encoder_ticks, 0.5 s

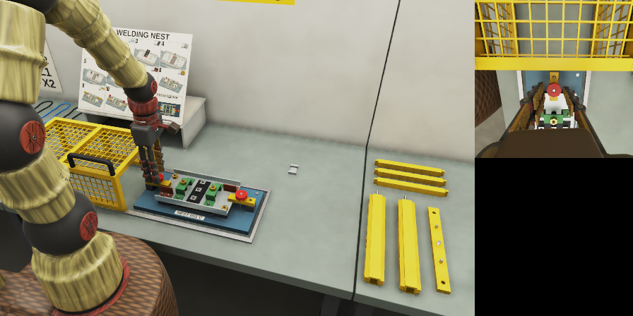R joints -1 -9 34 118 0 37 -89, 414 8 910, 0 0 -100, 100 -1 0, 42. Torso joints 156. Camera -364 -461 1603, 77 22 -60, 25 -97 -2
2038,1944,2439,3386,2051,2467,1035,42,156

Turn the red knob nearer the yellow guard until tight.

2038,1948,2446,3386,2050,2454,352,2,156
